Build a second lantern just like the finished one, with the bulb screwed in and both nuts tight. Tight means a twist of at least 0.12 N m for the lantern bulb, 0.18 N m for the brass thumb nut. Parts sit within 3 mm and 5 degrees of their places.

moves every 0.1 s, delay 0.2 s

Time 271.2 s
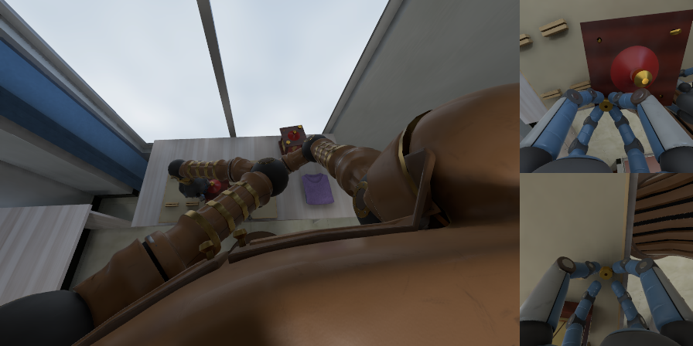C564 R474772309500600500431500427037t500472678i529500679m499528679r472501679e555647341 L418732327500600500592500539020t500518678i519500679m500479678r480500679e507619293

L500501499500532499500
L500500499500532500500
L500501499501532500500
L500501499501532500500
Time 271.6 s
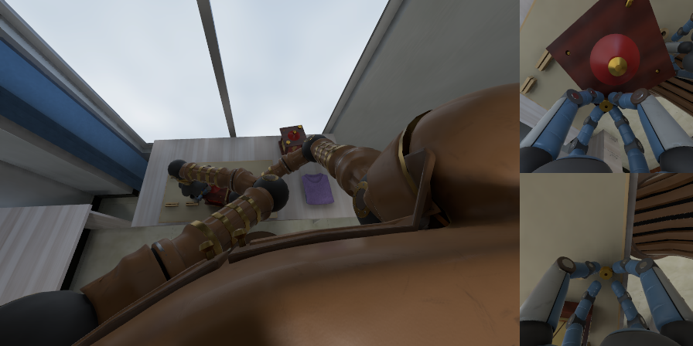C564 R474772309500600500431500427037t500472678i529500679m499528679r472501679e555647341 L419732327500600500600500492020t500518678i519500679m500479678r480500679e508629284

L500501499501532500500
L500501499500532500500
L499501499500532499500
L499501499500532499500
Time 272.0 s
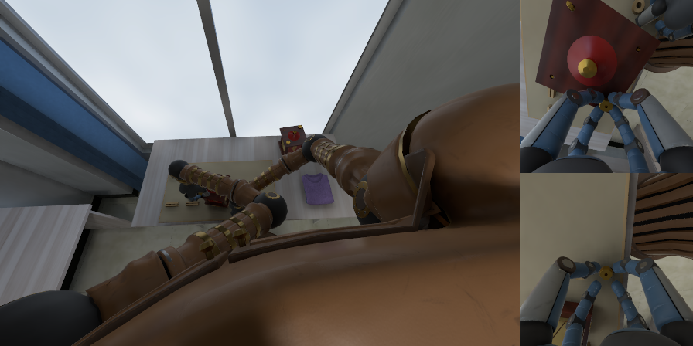C564 R474772310500600500431500427037t500472678i529500679m499528679r472501679e555647342 L419732327500600501587501451020t500518678i519500679m500479678r480500679e507636277

L500501499501532500500
L500500498501532500500
L500501498500532499500
L500501499500532499500
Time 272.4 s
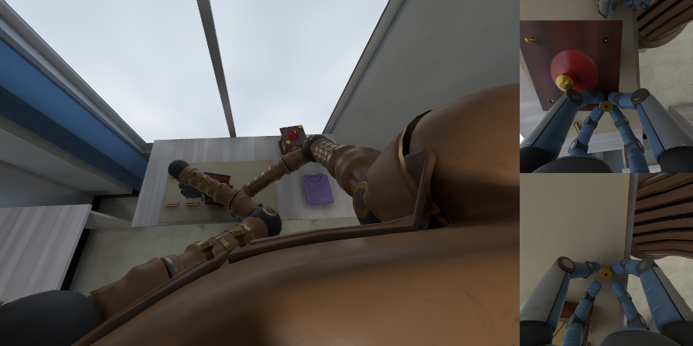C564 R474772310500600500431500427037t500472678i529500679m499528679r472501679e556647341 L419732327500600501548501413020t500518678i519500679m500479678r480500679e502649265

L500501499501532500500
L500501499501532500500
L500500499500532499500
L500500499500532499500
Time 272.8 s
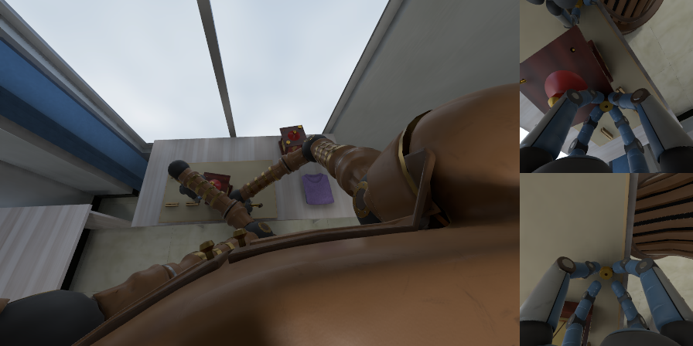C564 R474772310500600500431500427037t500472678i529500679m499528679r472501679e556647341 L419732327500600501508501400020t500518678i519500679m500479678r480500679e497656258

L500501499500532500500
L500501498501532500500
L500501498501532499500
L499500499500531499500
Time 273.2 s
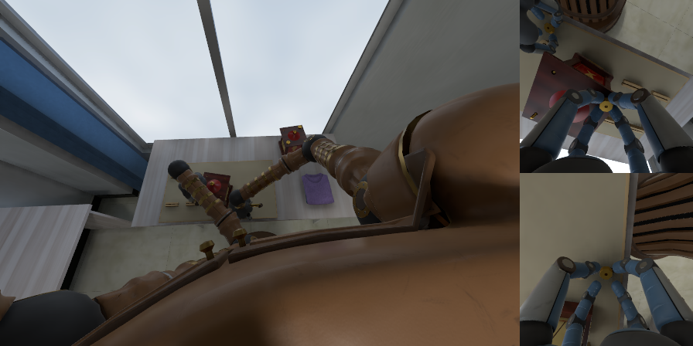C564 R474772310500600500431500427037t500472678i529500679m499528679r472501679e556647341 L419732327500600500459500409020t500519678i519500679m500479678r480500679e488664249

L500500499500531500500
L500501498500532500500
L500501498500532499500
L499501499500532499500
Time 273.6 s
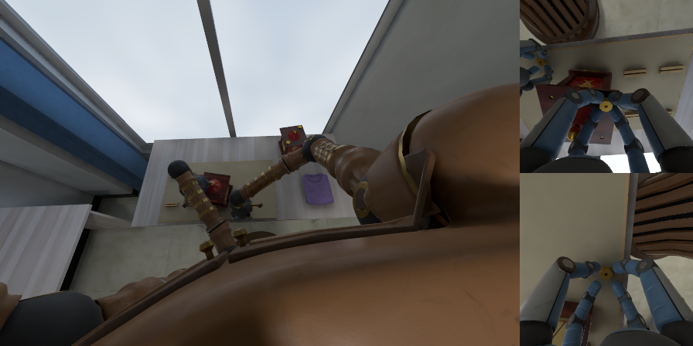C564 R474772310500600500431500427037t500472678i529500679m499528679r472501679e556647342 L418732327500600500418500443020t500518678i519500679m500479678r480500679e474672238

L499500498500532499500
L500500498501532500500
L500501499501532500500
L500501499500531499500
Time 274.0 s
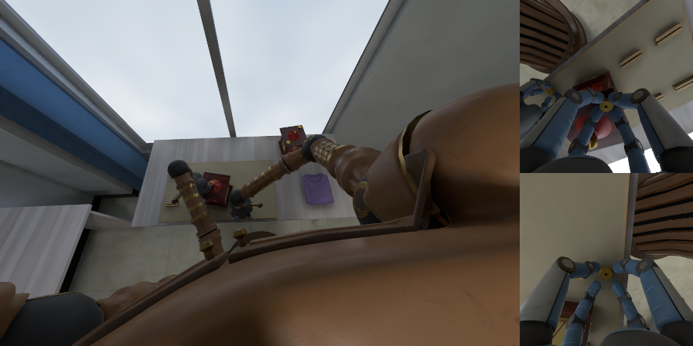C564 R474772310500600500431500427037t500472678i529500679m499528679r472501679e556647342 L418732327500600500401500490020t500518678i519500678m500479678r480500679e463676233

L499500498500530499500
L499500498500529500500
L500501499500527500500
L500501499500523500500
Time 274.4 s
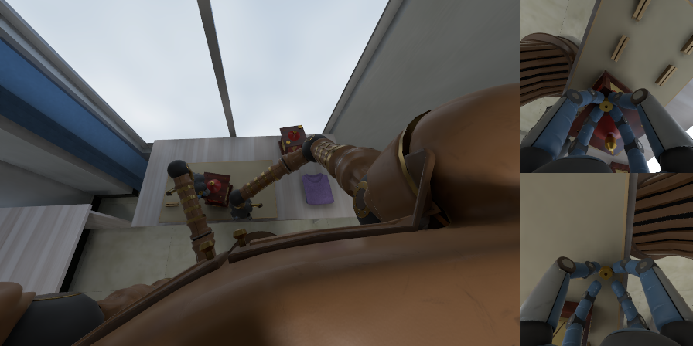C564 R474772310500600500431500427037t500472678i529500679m499528679r472501679e556647342 L418732327501600500407500537020t500518678i519500678m500479678r480500679e458677232

L500500498500520500500
L499500498501514500500
hold
hold
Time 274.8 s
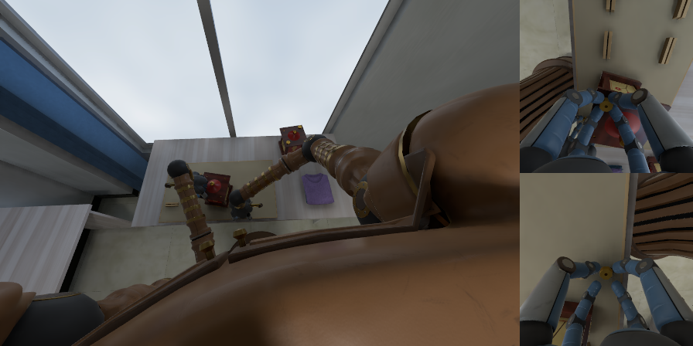C564 R474772310500600500431500427037t500472678i529500679m499528679r472501679e556647342 L418732327500600500423500564020t500519678i519500679m500479678r480500678e457677231

Lt500491495i484499492m500516492r516500492e499500503
Lt500496498i493499497m500507497r507500497
Lt500501500i501500500m500499500r499500500
hold
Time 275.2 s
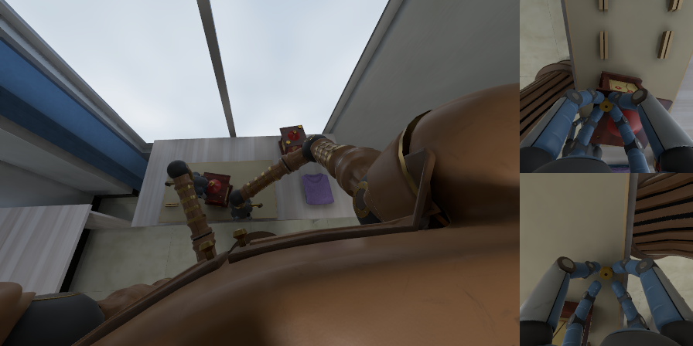C564 R474772310500600500431500427037t500472678i529500679m499528679r472501679e556647342 L418732327501600500426500568020t500518678i519500679m500479678r480500679e459677232

Lt500502500i502500500m500499500r499500500
Lt500502500i502500500m500498500r499500500
Lt500504500i504500500m500496500r497500500
Lt500506500i507500500m500493500r494500500
Li506500500m500493500r493501500
Lt500504500i505500500m501493500r493501500
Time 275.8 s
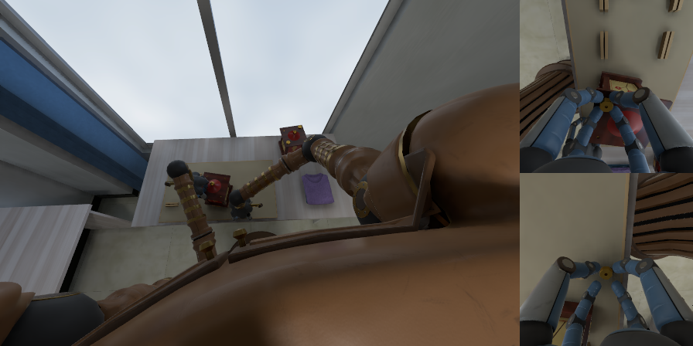C564 R474772310500600500431500427037t500472678i529500679m499528679r472501679e556647342 L418732327501600500426500567026t500522678i522500679m500476679r477499679e459677232

L501500499i504500501r495501500
L501499498500495500500r498500500e507498505
L501497498500489500500i501500501m500502501r501500501e520494511
L501497498500480500500t500497499i496500498m500504498r505500498
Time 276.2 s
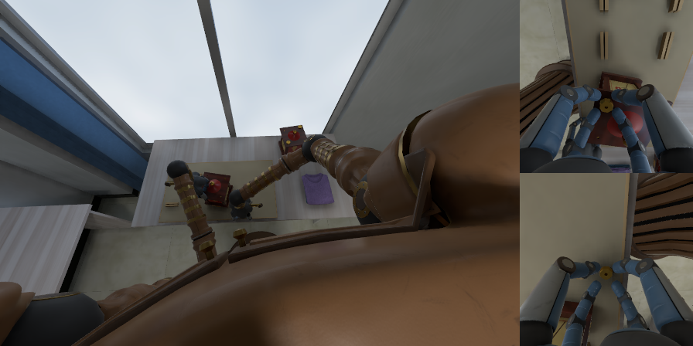C564 R474772310500600500431500427037t500472678i529500679m499528679r472501679e556647342 L418732327500600500426500567039t500527678i527500678m500469678r470500679e459677232

L501498499500471500500t500493497i488500495m500511495r511500495e527491516
L500499499500465501500t500501501i499500500m499500500r501500500
L501499499500463501500t500501501i501500501m500500501r500500501
L501499498500461500500t500504502i506500503m500497503r495500503
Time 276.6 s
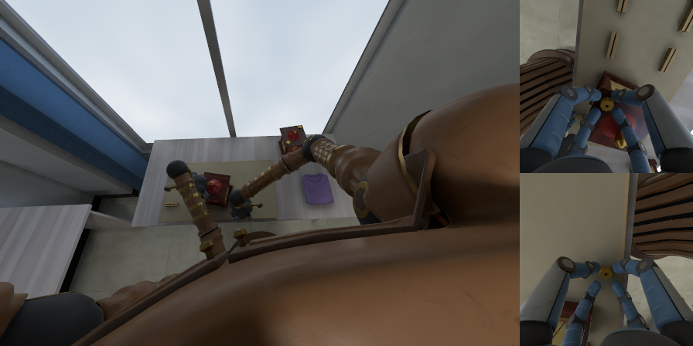C564 R474772310500600500431500427037t500472678i529500679m499528679r472501679e556647342 L418732326501600500410501543033t500525677i525500677m500473677r474500677e470674237

L500500499500460500500e531481525
L500500499499458500500m500500501r498500501
L501499499499456501500t500501500
L501499499500457501500
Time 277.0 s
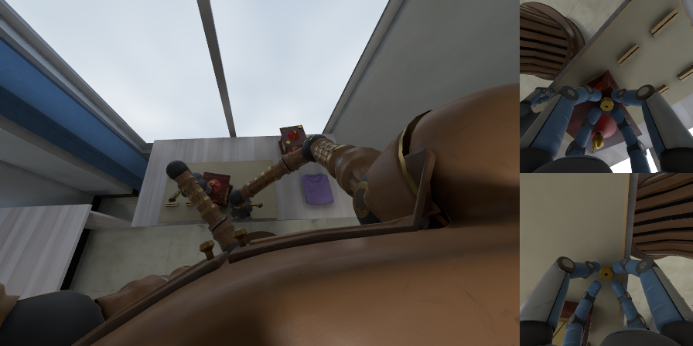C564 R474772310500600500431500428037t500472678i529500679m499528679r472501679e556647342 L418732326501600501401501484036t500527679i526500679m500472679r473500679e484667246

L501499499500459501500
L500499498499459500500e518479524
L500499498499456500500
L500500499500452500500
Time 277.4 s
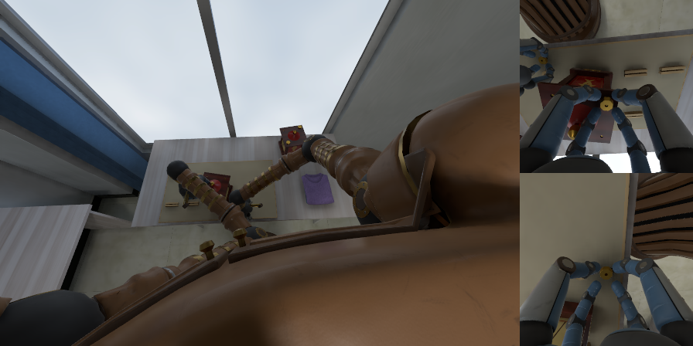C564 R474773309500600500431500427037t500472678i529500679m499528679r472501679e555647341 L418732326501600501432501427036t500528679i527500679m500472679r472500679e496657257

L500500499500450501500
L500500499499450501500
L501499500499449500500e511464536
L500499500500449500500
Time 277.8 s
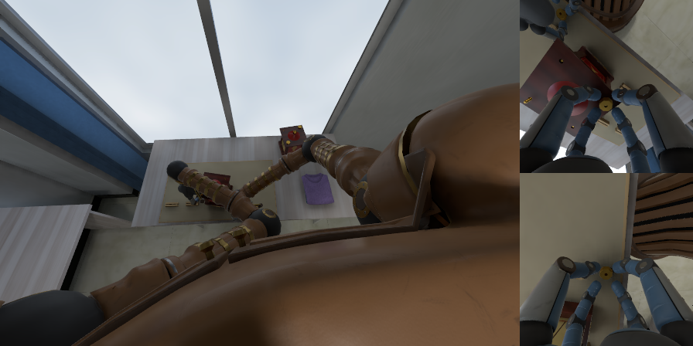C564 R474773309500600500431500427037t500472678i529500679m499528679r472501679e556647341 L418732326501600501497501400036t500528679i527500679m500472679r472500679e504644269

L499499499500449500500
L500499499499448500500
L500499499499448500500e498463534
L500499499500449500500
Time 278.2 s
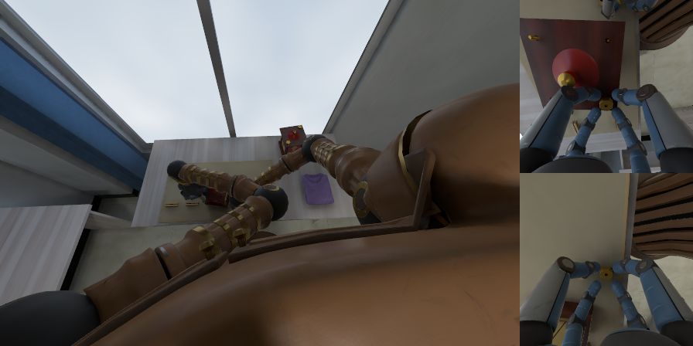C564 R474773309500600500431500427037t500472678i529500679m499528679r472501679e555647341 L418732326501600501569500428036t500528679i527500679m500472679r472500679e508629284

L500499499500449500500
L500499500499450500500
L499499500499450500500
L498499500499451500500e484468527
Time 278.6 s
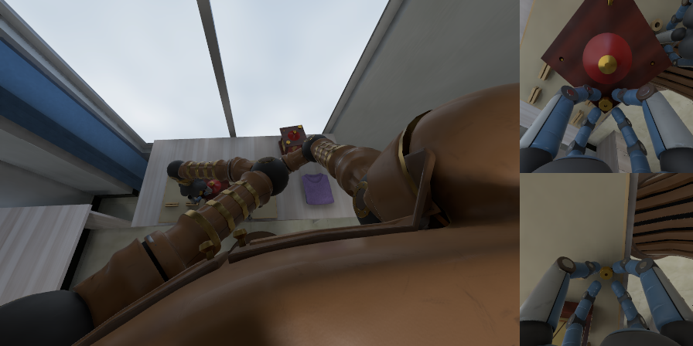C564 R474772309500600500431500428037t500472678i529500679m499528679r472501679e556647341 L419732327501600501600499509036t500528679i527500679m500472679r472500679e505610301

L498499499500452500500
L499499499500453500500
L500499498499454500500
L500499498499456500500e479474520
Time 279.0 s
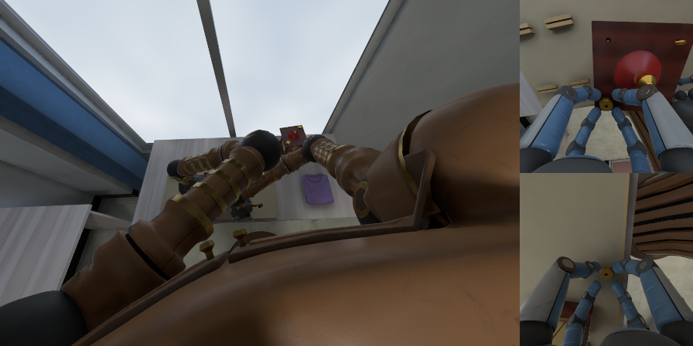C564 R474773309500600500431500427037t500472678i529500679m499528679r472501679e556647341 L418732327501600501573499568036t500528679i527500679m500472679r472500679e500600309

L499499498500457500500
L499499498500459500500e485484512
L499499499499461500500e500504499
L500500498499462500500e513517489
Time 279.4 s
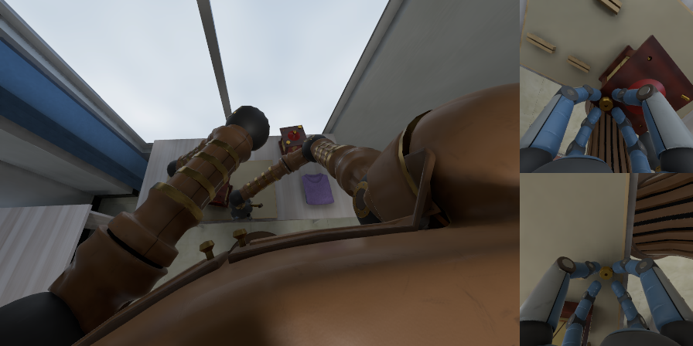C564 R474773309500600500431500427037t500472678i529500679m499528679r472501679e556647341 L418732327500600501513499599036t500528679i527500679m500472679r472500679e492588317

L500500498500464500500e515522486
L500499498500469500500e512521487
L499500498500476500500e508516490
L499501499501484500500e504511494
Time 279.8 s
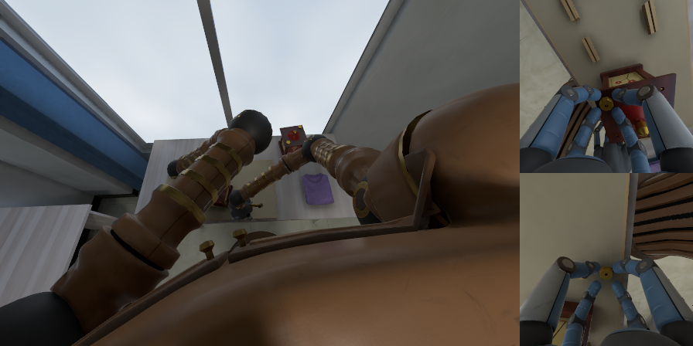C564 R474772309500600500431500427037t500472678i529500679m499528679r472501679e556647341 L418732326500600500451500587036t500528679i527500679m500472679r472500679e497594313

L499501499
L500500499500499500500
hold
hold
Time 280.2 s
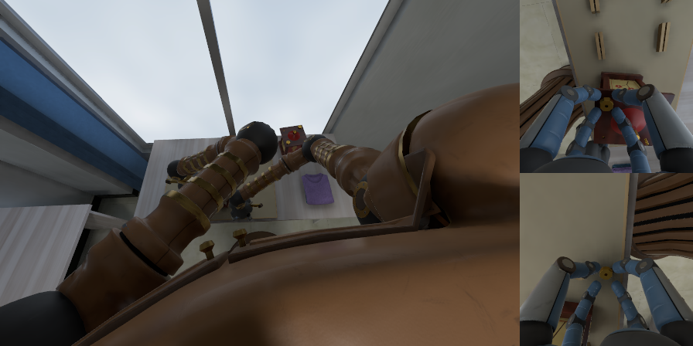C564 R474772309500600500431500427037t500472678i529500679m499528679r472501679e556647341 L418732326500600500435500576036t500528679i527500679m500472679r472500679e498597311

Lt500496500i495500500m500505500r505500500
Lt500490500i490500500m500510500r510500500
Lt500498500i497500499m500503499r503500499
Lt500494498i491500496m500509496r509500496
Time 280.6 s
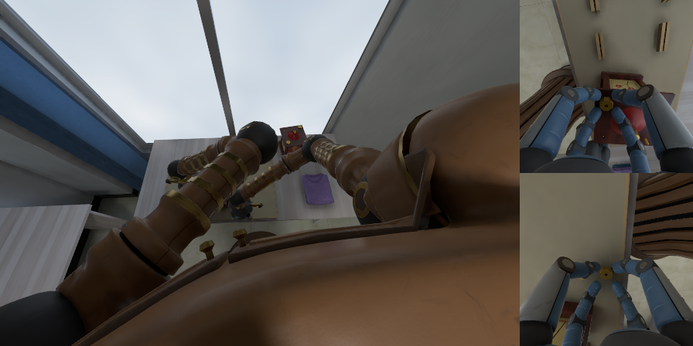C564 R474772309500600500431500427037t500472678i529500679m499528679r472501679e556647341 L418732326500600500435500576029t500524679i524500679m500476679r475500679e498597311

Lt500491495i486500492m500514492r515500492
Lt500488494i482500491m500518491r518500491
L499500499
hold
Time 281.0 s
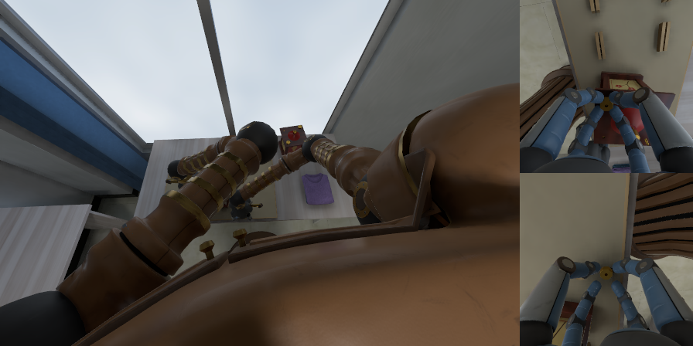C564 R474772309500600500431500427037t500472678i529500679m499528679r472501679e556647341 L418732326500600500435500576021t500520678i520500678m500479678r479500678e498597311

L499501499
hold
hold
hold
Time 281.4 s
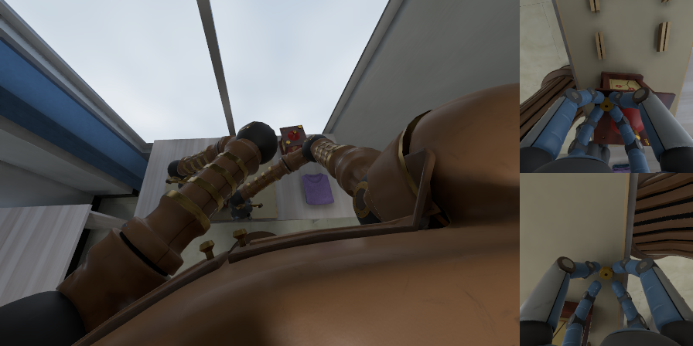C564 R474772309500600500431500427037t500472678i529500679m499528679r472501679e555647341 L418732327500600500435500576020t500520678i519500678m501480678r480500678e498597311

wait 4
L499500499500501500500
L499500499500505500500
L499501499500510500500
L500501499501515500500
L500500499501520500500
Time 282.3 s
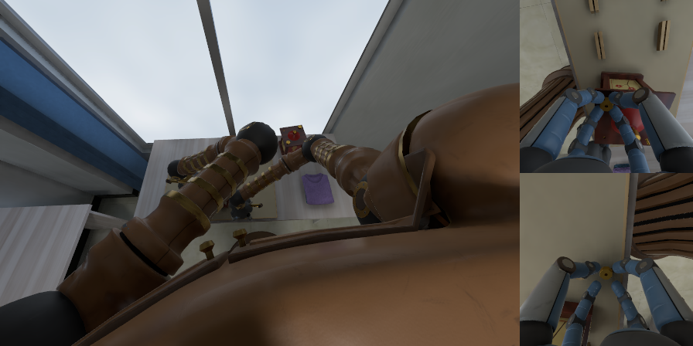C564 R474772309500600500431500427037t500472678i529500679m499528679r472501679e556647341 L418732326500600500439500579020t500520677i519500678m501480678r480500678e499598310

L499500499500523500500i484498491m498516491
L499501499500526500500
L500501499500528500500
L500501499501530500500
